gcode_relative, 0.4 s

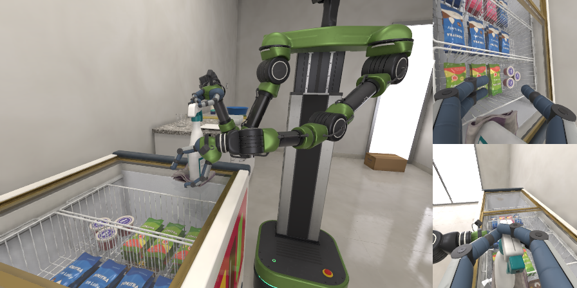R 465 -449 1118, 93 -16 -33, -14 -99 9, 3, tips 0 -11 144, 12 -4 139, -12 22 148. L 594 -453 910, 32 -65 -69, -15 -75 64, 55, tips 0 36 146, 12 -35 146, -12 -36 146. Camera 1123 -187 1163, -93 -27 -25, -29 96 1

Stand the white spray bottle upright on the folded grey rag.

T1 G91 G1 X0.3 Y1.8 Z0.0 A-0.6 B0.4 C0.0 S0.1
T2 G91 G1 X0.0 Y-0.1 Z0.0 A0.0 B0.0 C0.0 S55.4
